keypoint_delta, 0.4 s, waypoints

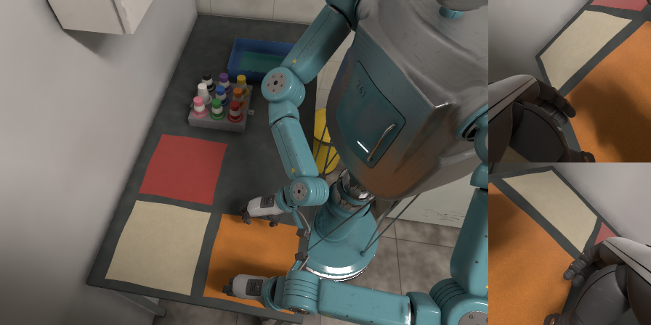R 43 835 334, 0 100 0, -98 0 18, 51, tips 15 14 125, 21 80 125, 4 80 126. L 9 835 146, 0 100 0, 98 0 -19, 52, tips 15 -14 124, 21 -80 125, 4 -81 125. Base. Camera 885, 0 84 54, 100 0 0

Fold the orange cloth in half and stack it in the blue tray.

R501526499504501500495501500t500500500i500500500m500500500 L501527499505501500496501501t500500500i500500500m500500500 B500500500
